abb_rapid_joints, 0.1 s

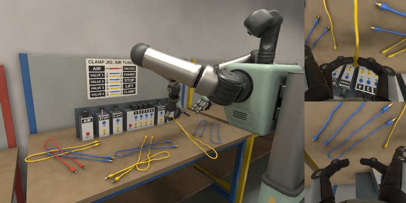R joints 121 42 -127 115 -63 6 70, 527 -232 148, 16 1 -99, 1 100 1, 23, tips 0 -23 129, 23 99 132, 0 18 130, -23 103 129. L joints 114 37 -119 123 -51 -3 75, 497 92 141, 23 -26 -94, 17 96 -22, 7, tips 0 14 128, 23 -103 129, 0 -11 130, -23 -102 130. Torso joints 763. Base. Camera -314 812 527, 80 -54 -25, -55 -83 4
T_ROB_R: MoveAbsJ [121.0,42.0,-126.9,114.5,-63.2,5.8,69.5], vmax, fine, tool0;
T_ROB_R: g_MoveTo 23.4;
T_ROB_R: Set_thumb [0.0,-22.7,128.7];
T_ROB_R: Set_index [23.0,99.3,132.2];
T_ROB_R: Set_middle [0.0,18.5,130.0];
T_ROB_R: Set_ring [-23.0,102.9,128.9];
T_ROB_L: MoveAbsJ [114.0,37.4,-119.1,122.7,-51.5,-3.0,74.9], vmax, fine, tool0;
T_ROB_L: g_MoveTo 6.5;
T_ROB_L: Set_thumb [0.0,13.7,127.7];
T_ROB_L: Set_index [23.0,-103.3,128.5];
T_ROB_L: Set_middle [0.0,-10.5,129.9];
T_ROB_L: Set_ring [-23.0,-102.0,129.7];
Set_torso [762.9];
Set_base [0.0,0.0,0.0];

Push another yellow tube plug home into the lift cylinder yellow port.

T_ROB_R: MoveAbsJ [116.9,34.9,-124.9,111.1,-60.5,3.5,73.9], vmax, fine, tool0;
T_ROB_R: g_MoveTo 23.2;
T_ROB_R: Set_thumb [0.0,-22.2,128.7];
T_ROB_R: Set_index [23.0,103.6,128.1];
T_ROB_R: Set_middle [0.0,18.9,130.2];
T_ROB_R: Set_ring [-23.0,102.3,129.1];
T_ROB_L: MoveAbsJ [117.0,46.1,-119.1,127.7,-51.1,0.8,71.3], vmax, fine, tool0;
T_ROB_L: g_MoveTo 0.0;
T_ROB_L: Set_thumb [0.0,-3.4,115.5];
T_ROB_L: Set_index [23.0,-103.0,128.8];
T_ROB_L: Set_middle [0.0,16.5,108.9];
T_ROB_L: Set_ring [-23.0,-104.2,127.3];
Set_torso [763.9];
Set_base [0.0,0.1,0.0];
